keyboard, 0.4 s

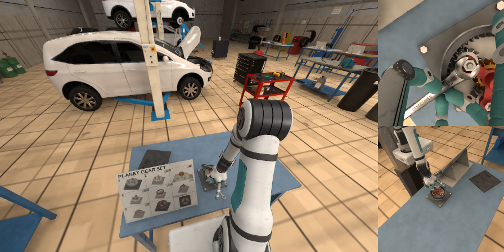R 160 806 419, -17 99 1, 93 15 35, 12, tips 0 -11 130, 97 -31 141, 7 13 133, -8 14 133, -97 -31 141. Base. Camera 883, 0 63 78, 100 0 0

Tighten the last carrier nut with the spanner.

> a1 s1 x12 index 1 -1 -1 little -1 -1 0
